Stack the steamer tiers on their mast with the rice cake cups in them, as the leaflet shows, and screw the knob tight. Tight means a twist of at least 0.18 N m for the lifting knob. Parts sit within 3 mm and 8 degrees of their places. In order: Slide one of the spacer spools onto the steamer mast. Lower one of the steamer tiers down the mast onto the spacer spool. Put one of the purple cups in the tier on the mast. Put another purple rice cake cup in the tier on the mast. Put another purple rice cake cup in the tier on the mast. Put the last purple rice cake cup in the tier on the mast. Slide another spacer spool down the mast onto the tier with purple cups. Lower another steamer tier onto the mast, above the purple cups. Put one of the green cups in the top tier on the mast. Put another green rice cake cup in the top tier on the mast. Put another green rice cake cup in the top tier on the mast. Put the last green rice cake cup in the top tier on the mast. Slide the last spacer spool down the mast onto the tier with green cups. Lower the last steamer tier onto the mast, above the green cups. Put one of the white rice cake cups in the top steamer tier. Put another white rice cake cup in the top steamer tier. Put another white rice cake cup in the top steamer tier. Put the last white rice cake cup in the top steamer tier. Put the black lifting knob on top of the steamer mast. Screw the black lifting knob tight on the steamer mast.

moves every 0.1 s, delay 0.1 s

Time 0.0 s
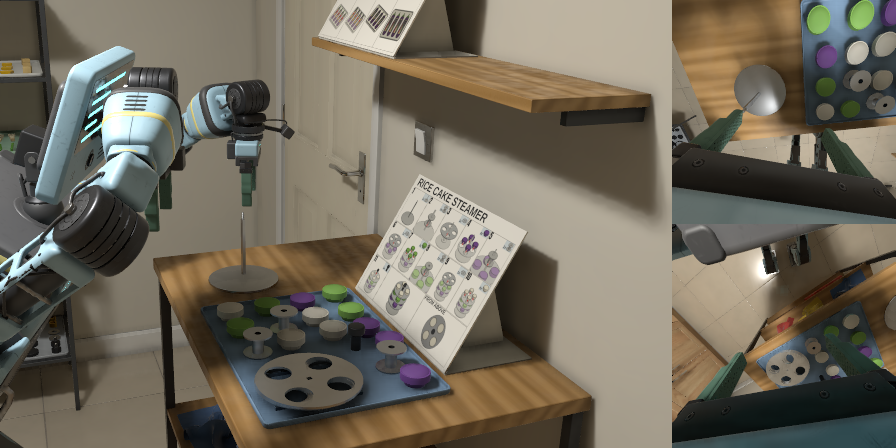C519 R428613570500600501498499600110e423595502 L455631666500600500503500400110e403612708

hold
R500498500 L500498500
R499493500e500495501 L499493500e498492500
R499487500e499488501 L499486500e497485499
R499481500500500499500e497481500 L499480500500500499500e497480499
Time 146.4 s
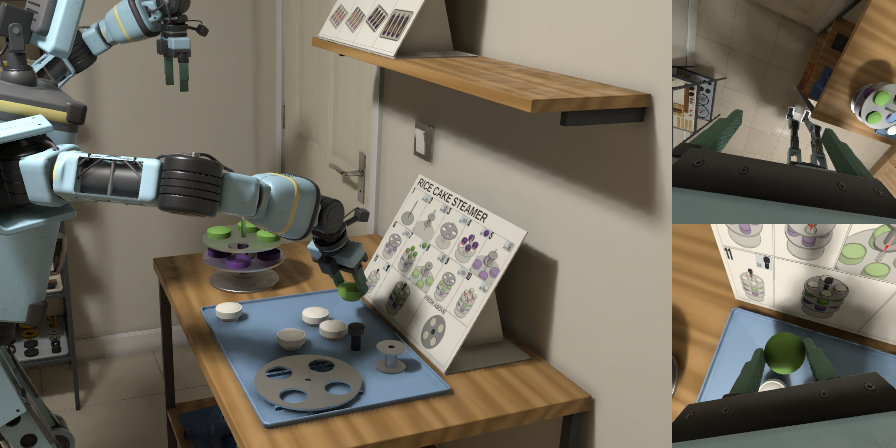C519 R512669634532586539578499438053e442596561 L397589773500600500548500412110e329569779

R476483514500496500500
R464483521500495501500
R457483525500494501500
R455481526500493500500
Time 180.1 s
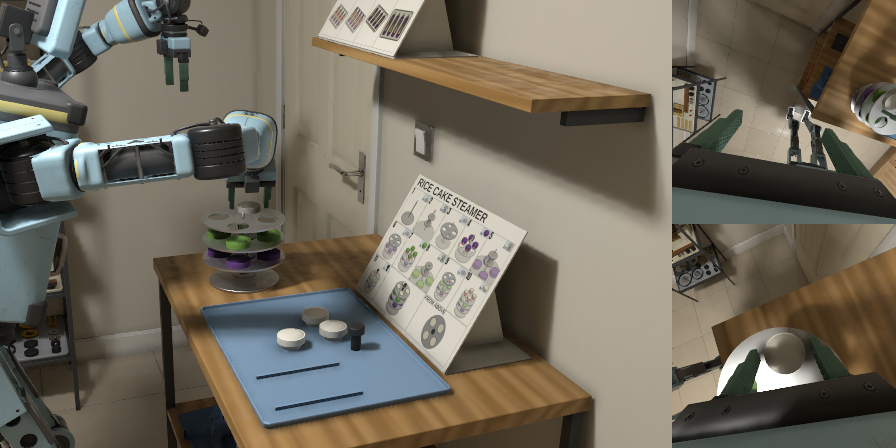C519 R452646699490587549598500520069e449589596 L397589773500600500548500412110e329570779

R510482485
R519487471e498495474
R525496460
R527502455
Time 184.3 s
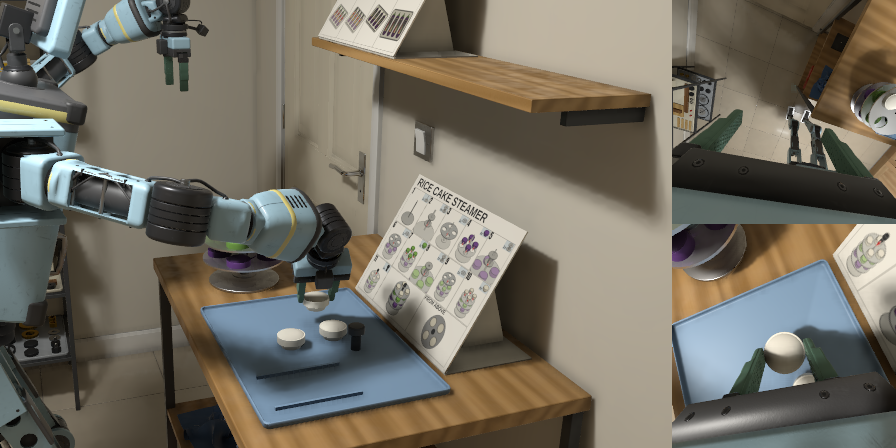C519 R494672626490587549598499520053e439605554 L397589773500600500548500412110e329570779

hold
R500500500
hold
R499498501
R497492503
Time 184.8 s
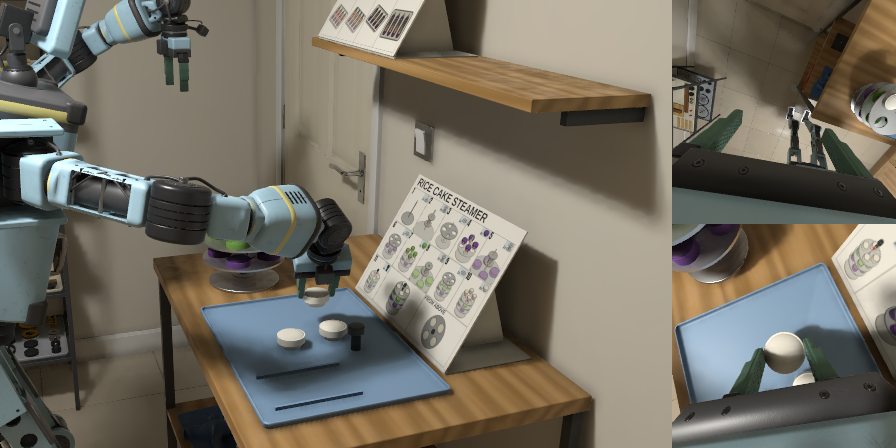C519 R494671626490587549598500520053e439605554 L397589773500600500548500412110e329570779

R493484507
R484478514
R477474520
R471472525
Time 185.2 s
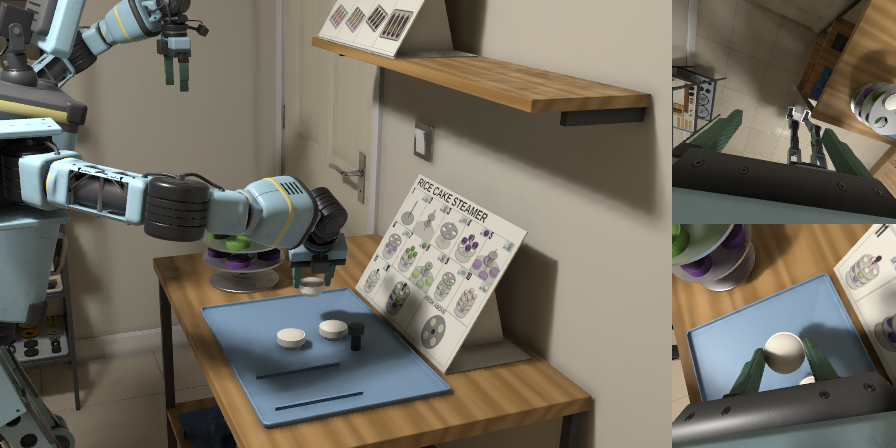C519 R489663631490587549598499520053e438601552 L397589773500600500548500412110e329570779

R468471528
R468469529
R468468529
R467469529e503484507
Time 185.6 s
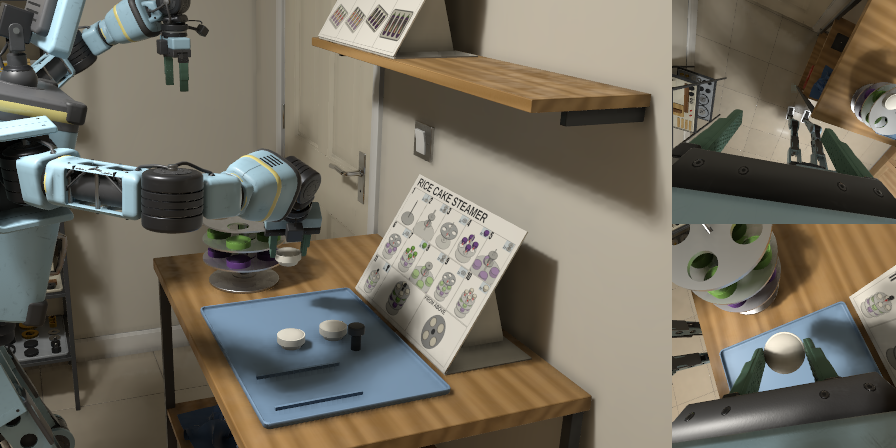C519 R475650643491586549598499520053e437597552 L397589773500600500548500412110e329570779

R467472529499500500500
R466477532
R465484535
R465490538
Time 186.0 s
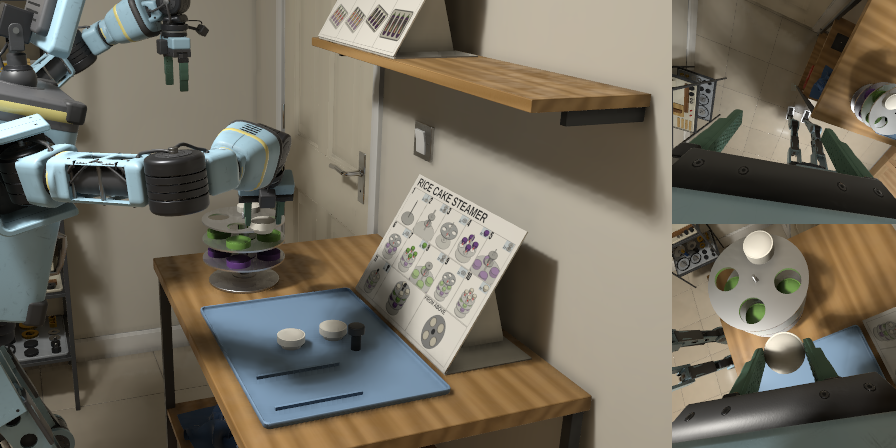C519 R460639656491587548598499520053e440591558 L397589773500600500548500412110e329569779

R465495539e511489528
R466499540e511488532
R468500540e511491537
R471502538e509492536
